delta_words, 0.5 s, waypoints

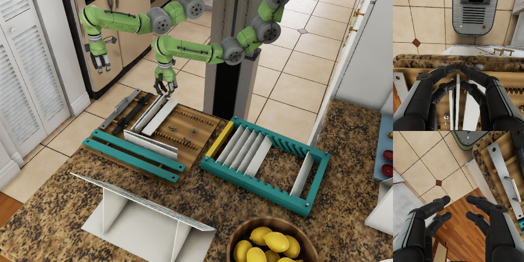R -409 918 1273, 0 100 0, 53 0 -85, 29, tips 18 -23 147, 18 23 147, -18 23 147, -18 -22 146. L -110 1001 1206, 0 100 0, 90 0 -43, 6, tips 18 10 147, 18 -12 147, -18 -12 147, -18 11 147. Base. Camera 1053, 2 72 69, 100 -3 0

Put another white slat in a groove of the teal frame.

R right 0i500500500m500500500r500500500 L right 6 down 1 away 13 close 5t500492498i500508498m500508498r500492498 B500500500
